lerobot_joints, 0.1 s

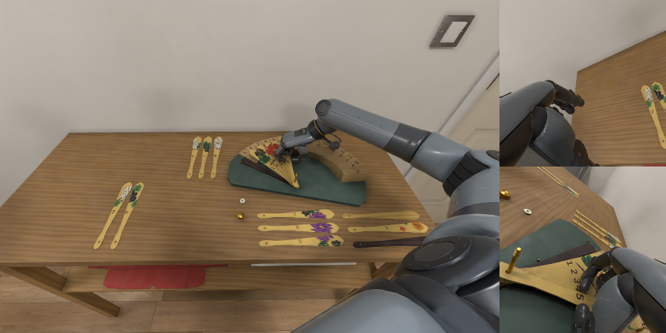R joints 23 75 -28 88 112 -56 -56, 562 -388 28, 3 9 -100, 57 82 9, 6, tips 17 30 107, 25 61 108, 6 44 70, -13 41 62. L joints 25 61 7 129 60 -103 37, 515 320 295, 0 0 -100, -100 0 0, 96, tips 17 13 122, 29 -106 123, 6 -107 125, -18 -107 121. Torso joints 631. Base. Head -25 46. Camera 123 -34 567, 63 -29 -72, -42 -91 0
{"right_j1.pos": 23.0, "right_j2.pos": 75.0, "right_j3.pos": -28.5, "right_j4.pos": 88.3, "right_j5.pos": 112.2, "right_j6.pos": -56.3, "right_j7.pos": -55.5, "right_grip.pos": 6, "right_thumb_x.pos": 17.0, "right_thumb_y.pos": 30.1, "right_thumb_z.pos": 107.2, "right_index_x.pos": 25.2, "right_index_y.pos": 60.6, "right_index_z.pos": 108.5, "right_middle_x.pos": 5.6, "right_middle_y.pos": 44.0, "right_middle_z.pos": 70.2, "right_ring_x.pos": -13.2, "right_ring_y.pos": 40.6, "right_ring_z.pos": 62.5, "left_j1.pos": 24.6, "left_j2.pos": 60.9, "left_j3.pos": 6.7, "left_j4.pos": 128.7, "left_j5.pos": 60.1, "left_j6.pos": -102.7, "left_j7.pos": 36.8, "left_grip.pos": 100, "left_thumb_x.pos": 16.8, "left_thumb_y.pos": 12.6, "left_thumb_z.pos": 122.0, "left_index_x.pos": 29.1, "left_index_y.pos": -106.0, "left_index_z.pos": 123.5, "left_middle_x.pos": 5.6, "left_middle_y.pos": -106.9, "left_middle_z.pos": 124.6, "left_ring_x.pos": -18.0, "left_ring_y.pos": -107.0, "left_ring_z.pos": 121.0, "t1.pos": 630.8, "forward.pos": 0.0, "left.pos": 0.0, "turn_left.pos": 0.0, "pan.pos": -25.1, "tilt.pos": 45.9}

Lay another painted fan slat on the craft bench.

{"right_j1.pos": 23.2, "right_j2.pos": 74.9, "right_j3.pos": -28.7, "right_j4.pos": 88.3, "right_j5.pos": 111.8, "right_j6.pos": -56.3, "right_j7.pos": -55.3, "right_grip.pos": 0, "right_thumb_x.pos": 17.3, "right_thumb_y.pos": 33.1, "right_thumb_z.pos": 106.4, "right_index_x.pos": 25.2, "right_index_y.pos": 57.5, "right_index_z.pos": 107.4, "right_middle_x.pos": 5.6, "right_middle_y.pos": 43.9, "right_middle_z.pos": 67.2, "right_ring_x.pos": -13.2, "right_ring_y.pos": 41.1, "right_ring_z.pos": 59.8, "left_j1.pos": 24.7, "left_j2.pos": 60.9, "left_j3.pos": 6.6, "left_j4.pos": 128.6, "left_j5.pos": 60.1, "left_j6.pos": -102.7, "left_j7.pos": 36.8, "left_grip.pos": 100, "left_thumb_x.pos": 16.8, "left_thumb_y.pos": 12.6, "left_thumb_z.pos": 122.0, "left_index_x.pos": 29.1, "left_index_y.pos": -106.0, "left_index_z.pos": 123.5, "left_middle_x.pos": 5.6, "left_middle_y.pos": -106.9, "left_middle_z.pos": 124.6, "left_ring_x.pos": -18.0, "left_ring_y.pos": -107.0, "left_ring_z.pos": 121.0, "t1.pos": 630.7, "forward.pos": 0.0, "left.pos": 0.0, "turn_left.pos": 0.0, "pan.pos": -25.1, "tilt.pos": 45.9}
